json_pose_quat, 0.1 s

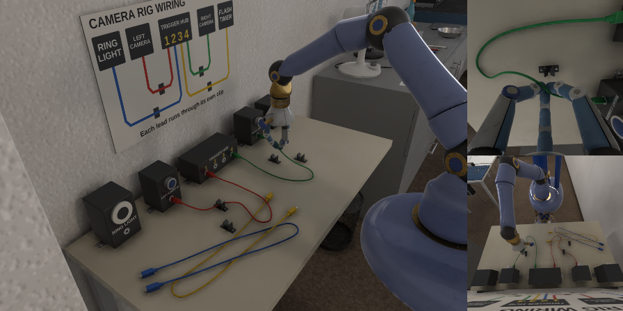R 590 -155 839, 0 0 -100, 82 -57 0, 0, tips 0 -7 144, 6 6 144, -7 4 144. Base. Camera 72 730 1456, 53 -66 -54, -80 -60 -5
{"arm": {"position": [0.590, -0.155, 0.839], "rotation": [0.000, 0.886, 0.464, 0.001], "gripper": 0.000, "thumb": [0.000, -0.007, 0.144], "index": [0.006, 0.006, 0.144], "middle": [-0.007, 0.004, 0.144]}, "base": [0.000, 0.000, 0.000]}

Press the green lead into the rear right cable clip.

{"arm": {"position": [0.588, -0.138, 0.842], "rotation": [0.001, 0.930, 0.369, 0.000], "thumb": [0.000, -0.006, 0.145], "index": [0.005, 0.003, 0.143], "middle": [-0.005, 0.003, 0.143]}}
